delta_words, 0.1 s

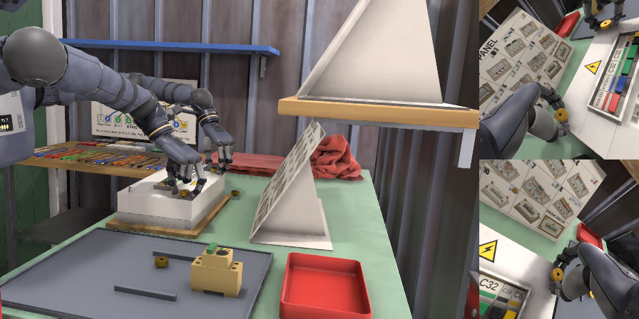R -117 269 951, 0 100 -1, 95 0 -30, 31, tips 14 24 124, 24 70 125, 6 69 125, -10 41 59, -22 40 53. L -58 270 1217, -1 100 0, -68 -1 73, 33, tips 15 -22 124, 23 -71 125, 6 -71 125, -10 -41 62, -22 -40 55. Base. Camera 1192, 1 19 98, 100 -5 0

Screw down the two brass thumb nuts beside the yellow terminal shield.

R near 1 ccw 19 open 2t501499500i500501500m500501500r500499504l501500503 L right 0 ccw 19 open 1t501500500i500500501m500500500r500499502l500500501 B500500500
